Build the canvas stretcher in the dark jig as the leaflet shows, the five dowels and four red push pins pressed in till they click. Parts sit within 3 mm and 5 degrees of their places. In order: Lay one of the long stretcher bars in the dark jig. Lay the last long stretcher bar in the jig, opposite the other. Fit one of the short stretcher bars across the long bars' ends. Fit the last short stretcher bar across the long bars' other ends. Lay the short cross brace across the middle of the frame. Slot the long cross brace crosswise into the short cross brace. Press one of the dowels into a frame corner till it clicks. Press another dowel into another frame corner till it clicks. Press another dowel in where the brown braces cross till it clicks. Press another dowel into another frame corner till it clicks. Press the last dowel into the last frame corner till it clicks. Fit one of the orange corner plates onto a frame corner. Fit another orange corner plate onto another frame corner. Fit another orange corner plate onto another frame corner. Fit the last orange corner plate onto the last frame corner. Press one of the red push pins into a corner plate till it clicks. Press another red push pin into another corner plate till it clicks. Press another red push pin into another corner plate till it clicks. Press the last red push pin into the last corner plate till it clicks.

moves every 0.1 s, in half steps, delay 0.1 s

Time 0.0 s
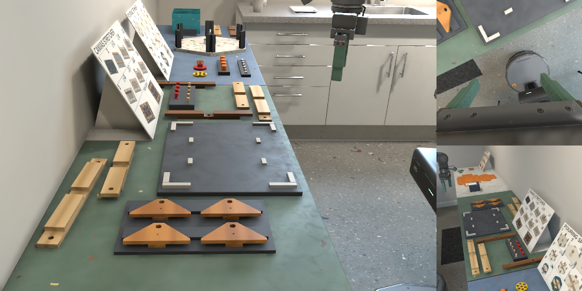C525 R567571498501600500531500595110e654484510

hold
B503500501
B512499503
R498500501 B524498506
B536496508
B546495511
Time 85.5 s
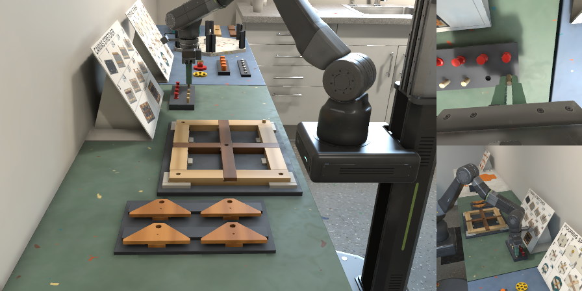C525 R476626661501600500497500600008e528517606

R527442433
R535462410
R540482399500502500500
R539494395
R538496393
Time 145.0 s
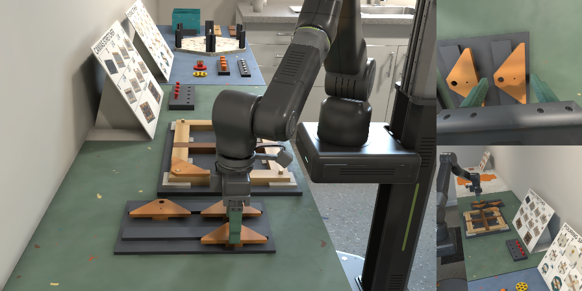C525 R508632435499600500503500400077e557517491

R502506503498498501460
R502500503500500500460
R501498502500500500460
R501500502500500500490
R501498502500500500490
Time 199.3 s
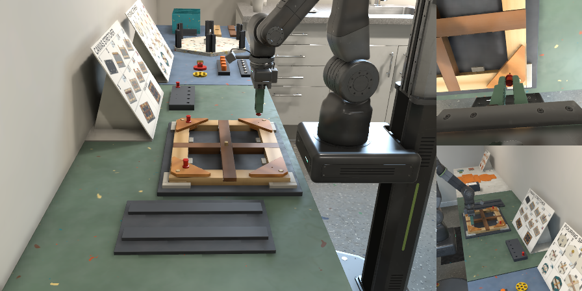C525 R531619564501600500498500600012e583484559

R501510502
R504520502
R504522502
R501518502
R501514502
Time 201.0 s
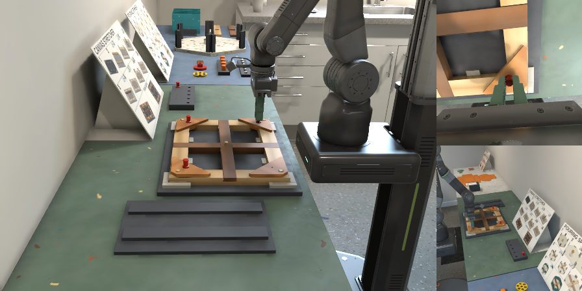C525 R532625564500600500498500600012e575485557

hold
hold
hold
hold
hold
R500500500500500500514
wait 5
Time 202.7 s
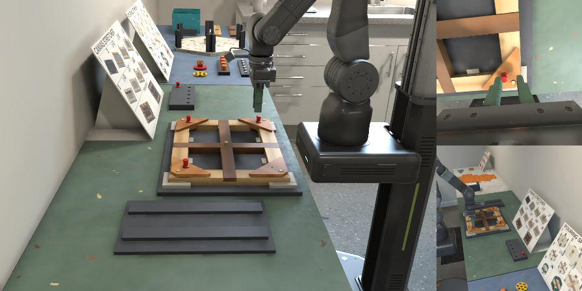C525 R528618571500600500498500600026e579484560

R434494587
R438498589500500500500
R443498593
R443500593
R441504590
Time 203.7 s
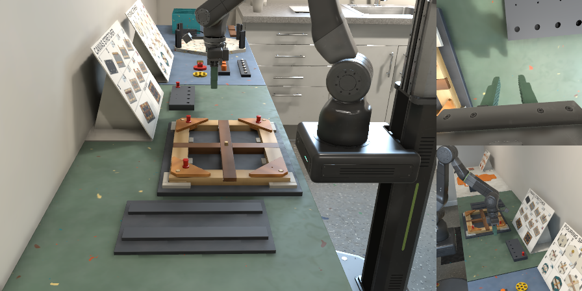C525 R497616616501600500498500600032e551493578

R438500587
R440502585
R440500585
R438498589
R437500588
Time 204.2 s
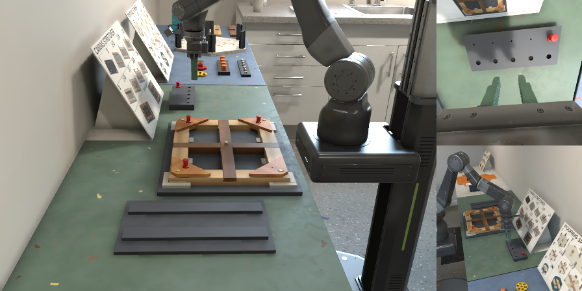C525 R478617642501600500498500600032e534506594

R443504579
R451506563
R466510543
R479514526
R492510513
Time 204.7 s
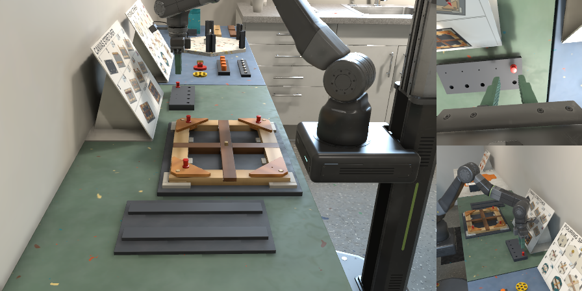C525 R466618659501600500498500600032e526517603

hold
hold
hold
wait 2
R502498496
R504496495
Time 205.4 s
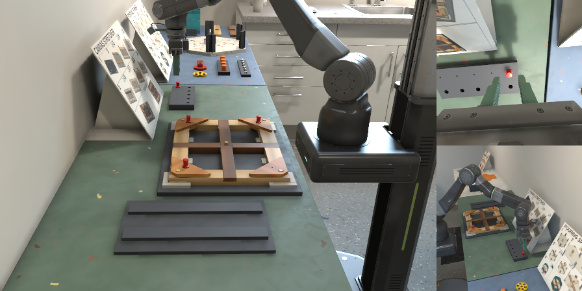C525 R465620661501600500498500600032e525519604

hold
hold
R502500499
R504516499
R507532500
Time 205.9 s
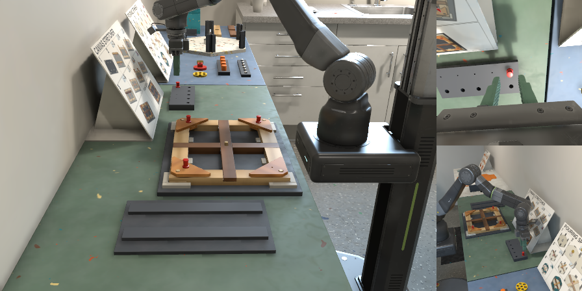C525 R465621660501600500498500600032e525519604

R506538498
R503534498
R503526498
R502518499
R502508499
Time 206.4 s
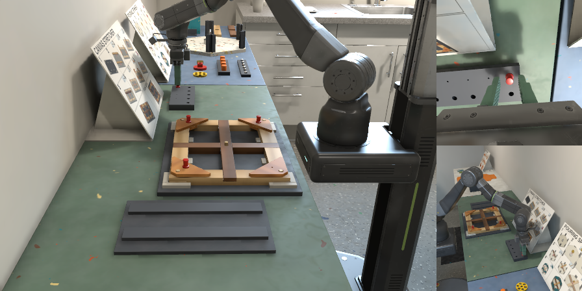C525 R466630660501600500498500600032e523522606

hold
hold
R502496499500500500468
hold
hold
hold
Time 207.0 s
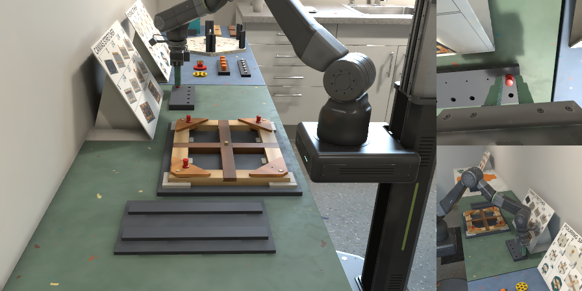C525 R466630660501600500498500600014e522523606

hold
hold
R502482499
R502452499
R510428483
R522422458
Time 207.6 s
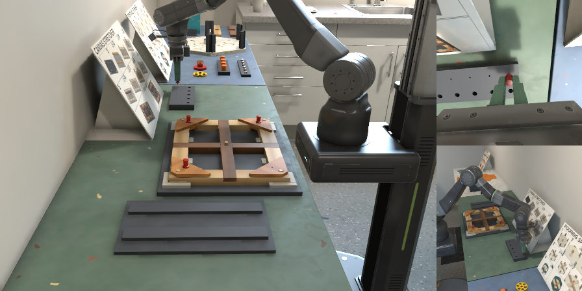C525 R466621660501600500498500600012e525518604

R533434431
R541456411
R543478400
R544490399
R543496397
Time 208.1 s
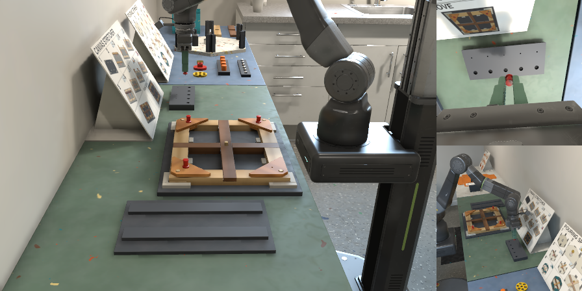C525 R476611637500600500498500600012e537503589

R541498394
R541498394
R545498396
R546498398
R543496397
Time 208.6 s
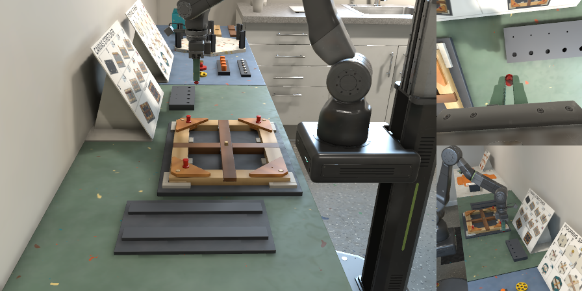C525 R487611610501600500498500600012e549493574

R542494396
R544494394
R548498394
R546502395
R545504393
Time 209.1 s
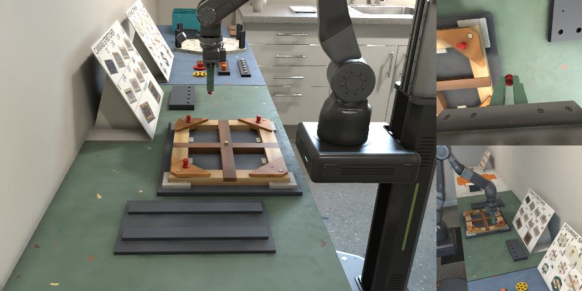C525 R497611584501600501498499600012e559488564

R544506392
R544504392
R544500394
R545498396
R545498400
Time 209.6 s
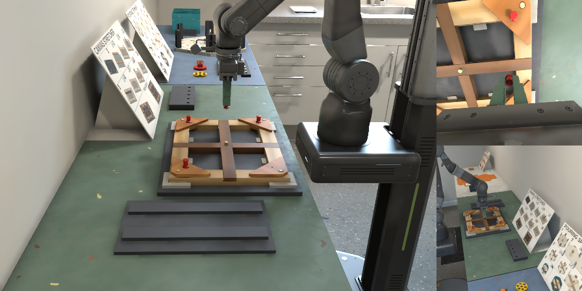C525 R509612556500600501498499600012e571485556

R543498400
R539496398
R536496394
R538498393
R538502393
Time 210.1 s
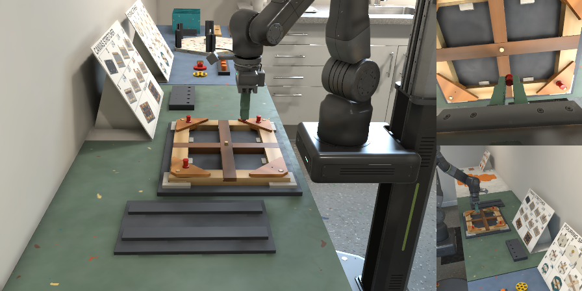C525 R521611526500600501498499600012e579485550

R536504394
R534506398
R532510402
R532514412
R530518428
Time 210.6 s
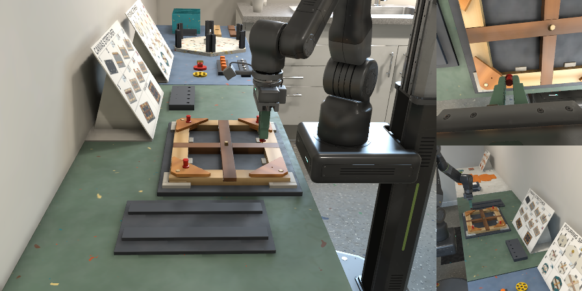C525 R530614500500600501498499600012e578486540

R524520450
R512524472
R505520489
hold
hold
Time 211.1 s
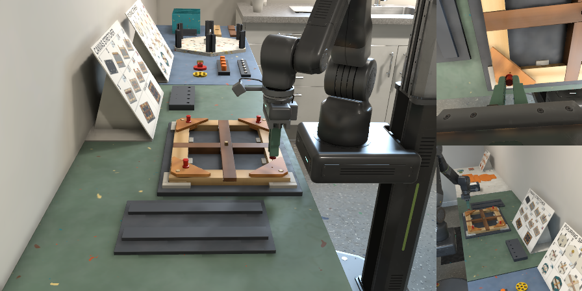C525 R534619493501600500498500600012e576488533

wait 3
R498500504
hold
hold
R501500502
hold
R501502502
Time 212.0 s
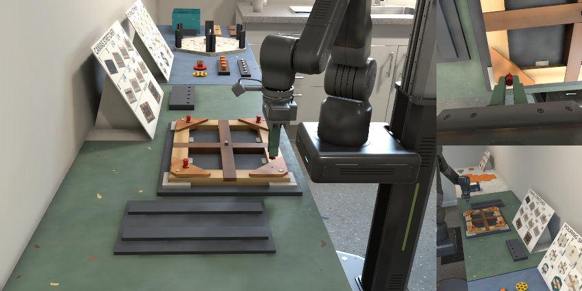C525 R534619493501600500498500600012e576488533

R502510503
R503518505
R502520503
R501516502
R501514502
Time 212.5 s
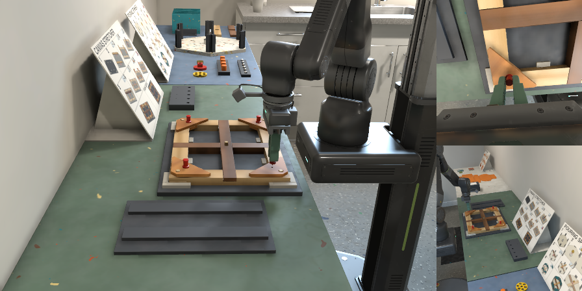C525 R534622493501600500498500600012e575489531

R499514503
R498514501
R498516501
R498514501
R499510503
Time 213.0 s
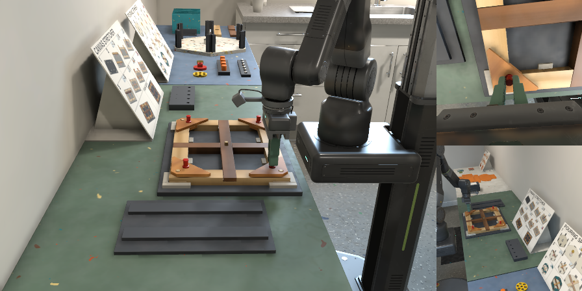C525 R534625493501600500498500600012e573490528

R501508502
R501506502
hold
hold
R500500500
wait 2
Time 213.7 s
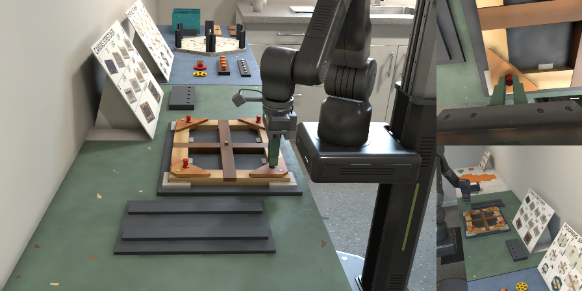C525 R534625493501600500498500600012e573490528

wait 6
R501500502500500500515
R501500502500500500514
hold
hold
hold
hold
